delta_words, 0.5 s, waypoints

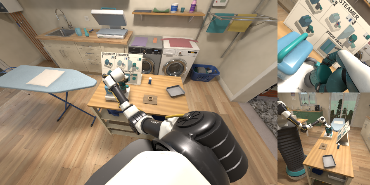R -138 559 562, 0 100 0, 3 0 100, 43, tips 15 17 124, 25 74 125, 6 75 125, -10 40 59, -21 40 54. Base. Head -38 49. Camera 696, 0 76 65, 100 0 0

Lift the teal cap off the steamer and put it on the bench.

R right 1 up 1 near 1 ccw 64 close 15t504541486i497478494m499478492r500501497l500501498
